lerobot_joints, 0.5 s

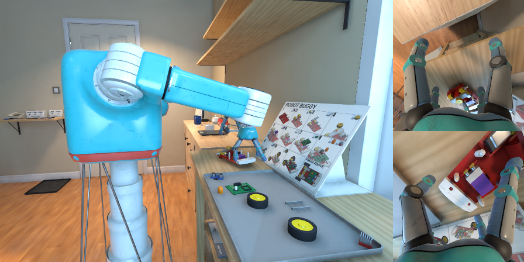R joints 75 17 -67 71 73 -90 53, 494 -22 856, 0 0 -100, 98 22 0, 106, tips 0 -60 124, 93 0 111, 0 60 123, -96 0 109. L joints 76 49 -70 77 -93 87 58, 551 258 913, 0 0 -100, 96 27 0, 126, tips 0 73 123, 72 0 123, 0 -73 123, -72 0 123. Torso joints 431. Base. Camera 63 -761 1111, 27 95 -17, 96 -27 -1
{"right_j1.pos": 75.1, "right_j2.pos": 17.1, "right_j3.pos": -66.7, "right_j4.pos": 70.9, "right_j5.pos": 73.2, "right_j6.pos": -89.7, "right_j7.pos": 53.3, "right_grip.pos": 84, "right_thumb_x.pos": 0.0, "right_thumb_y.pos": -60.1, "right_thumb_z.pos": 123.5, "right_index_x.pos": 93.0, "right_index_y.pos": 0.0, "right_index_z.pos": 111.4, "right_middle_x.pos": 0.0, "right_middle_y.pos": 59.8, "right_middle_z.pos": 123.2, "right_ring_x.pos": -96.2, "right_ring_y.pos": 0.0, "right_ring_z.pos": 108.6, "left_j1.pos": 76.3, "left_j2.pos": 49.3, "left_j3.pos": -69.6, "left_j4.pos": 77.0, "left_j5.pos": -92.5, "left_j6.pos": 87.0, "left_j7.pos": 58.3, "left_grip.pos": 100, "left_thumb_x.pos": 0.0, "left_thumb_y.pos": 73.1, "left_thumb_z.pos": 123.4, "left_index_x.pos": 72.2, "left_index_y.pos": 0.0, "left_index_z.pos": 123.1, "left_middle_x.pos": 0.0, "left_middle_y.pos": -72.7, "left_middle_z.pos": 123.4, "left_ring_x.pos": -72.5, "left_ring_y.pos": 0.0, "left_ring_z.pos": 123.4, "t1.pos": 430.9, "forward.pos": 0.0, "left.pos": 0.0, "turn_left.pos": 0.0}

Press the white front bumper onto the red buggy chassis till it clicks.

{"right_j1.pos": 73.8, "right_j2.pos": 16.5, "right_j3.pos": -67.5, "right_j4.pos": 69.8, "right_j5.pos": 72.0, "right_j6.pos": -88.2, "right_j7.pos": 52.7, "right_grip.pos": 85, "right_thumb_x.pos": 0.0, "right_thumb_y.pos": -60.2, "right_thumb_z.pos": 123.5, "right_index_x.pos": 96.2, "right_index_y.pos": 0.0, "right_index_z.pos": 108.3, "right_middle_x.pos": 0.0, "right_middle_y.pos": 60.1, "right_middle_z.pos": 123.2, "right_ring_x.pos": -95.6, "right_ring_y.pos": 0.0, "right_ring_z.pos": 109.1, "left_j1.pos": 76.3, "left_j2.pos": 49.3, "left_j3.pos": -69.6, "left_j4.pos": 77.0, "left_j5.pos": -92.5, "left_j6.pos": 87.1, "left_j7.pos": 58.3, "left_grip.pos": 100, "left_thumb_x.pos": 0.0, "left_thumb_y.pos": 73.5, "left_thumb_z.pos": 122.8, "left_index_x.pos": 72.4, "left_index_y.pos": 0.0, "left_index_z.pos": 122.9, "left_middle_x.pos": 0.0, "left_middle_y.pos": -72.8, "left_middle_z.pos": 123.5, "left_ring_x.pos": -72.8, "left_ring_y.pos": 0.0, "left_ring_z.pos": 123.2, "t1.pos": 430.9, "forward.pos": 0.0, "left.pos": 0.0, "turn_left.pos": 0.0}
